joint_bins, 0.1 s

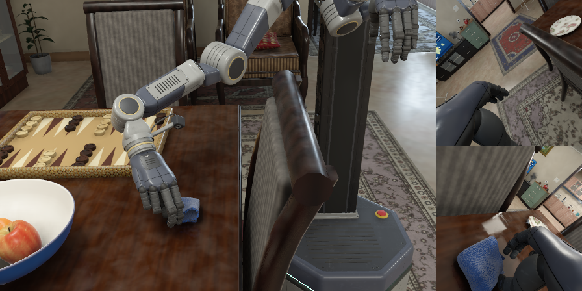R joints 47 57 -9 23 59 -70 -88, 594 -498 768, 20 12 -97, 84 49 24, 35, tips 15 22 124, 23 72 125, 6 72 125, -10 41 66, -22 39 60. L joints -84 72 48 100 -73 -96 -2, 424 -61 1057, 0 0 -100, -100 0 0, 96, tips 15 12 123, 21 -106 124, 4 -106 125, -13 -107 122, -28 -104 102. Torso joints 536. Camera 1323 -343 1316, -88 -6 -47, -4 100 -5

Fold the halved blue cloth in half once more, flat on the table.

128 130 127 127 127 128 129 93 128 128 128 128 128 128 128 128 128 128 128 128 128 128 128 128 128 128 128 128 128 128 255 128 128 128 128 128 128 128 128 128 128 128 128 128 128 128 128
